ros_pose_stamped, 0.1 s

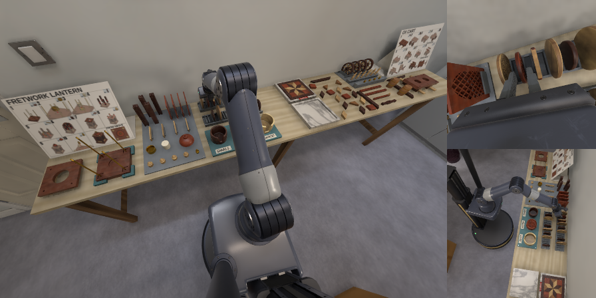R 766 83 889, 52 7 -85, 12 -99 0, 24. Base. Head -12 57. Camera 10 140 1486, 53 -11 -84, -20 -98 0
pose: {position: {x: 0.7663, y: 0.0828, z: 0.8888}, orientation: {x: -0.960, y: -0.059, z: -0.274, w: 0.018}}
gripper: {position: 0.0239}
base: {forward: 0.0000, left: 0.0000, turn_left: 0.000}
head: {pan: -0.202, tilt: 1.001}

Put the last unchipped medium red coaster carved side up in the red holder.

pose: {position: {x: 0.7730, y: 0.0832, z: 0.8780}, orientation: {x: -0.960, y: -0.059, z: -0.274, w: 0.018}}
base: {forward: 0.0001, left: 0.0000, turn_left: 0.000}
